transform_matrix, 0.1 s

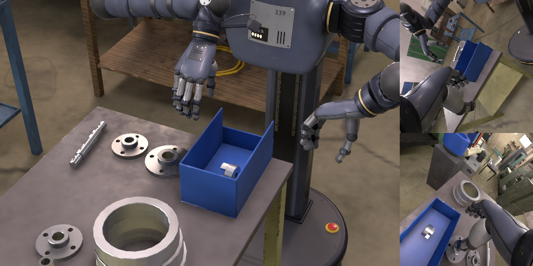R 513 -4 233, 0 0 -100, 100 4 0, 76, tips 15 1 124, 21 92 126, 3 92 126, -13 93 121, -28 93 108. L 529 290 213, 32 -10 -94, 30 95 0, 47, tips 15 -16 124, 21 -78 125, 4 -78 125, -12 -78 122, -28 -80 110. Camera 1562 545 1075, -70 -37 -62, -45 89 -2
right matrix: -0.041 0.999 -0.002 0.513 0.999 0.041 0.000 -0.004 0.001 -0.002 -1.000 0.233; gripper: 0.076; thumb: 0.015 0.001 0.124; index: 0.021 0.092 0.126; middle: 0.003 0.092 0.126; ring: -0.013 0.093 0.121; little: -0.028 0.093 0.108
left matrix: -0.898 0.299 0.324 0.529 0.281 0.954 -0.101 0.290 -0.339 0.000 -0.941 0.213; gripper: 0.047; thumb: 0.015 -0.016 0.124; index: 0.021 -0.078 0.125; middle: 0.004 -0.078 0.125; ring: -0.012 -0.078 0.122; little: -0.028 -0.080 0.110

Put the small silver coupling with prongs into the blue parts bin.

done
